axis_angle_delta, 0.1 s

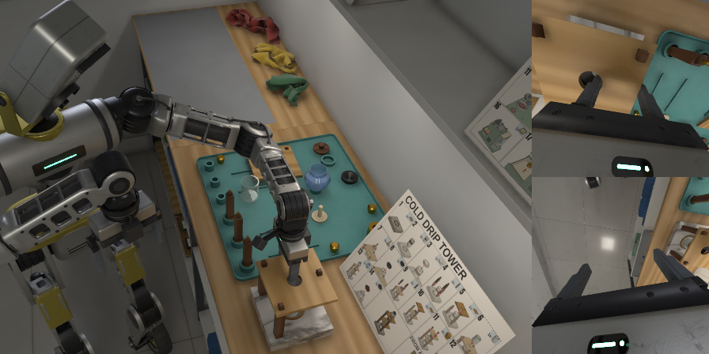R 403 4 361, 0 0 -100, 0 100 0, 110. L 500 343 146, 0 0 -100, -93 37 0, 62. Base. Camera 1059 -234 1205, -54 48 -69, 63 77 4

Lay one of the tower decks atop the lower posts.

right position: 0.0 0.0 0.0
left position: 0.0 0.0 -0.2; gripper: 7.7
base: 0.0 0.0 0.0
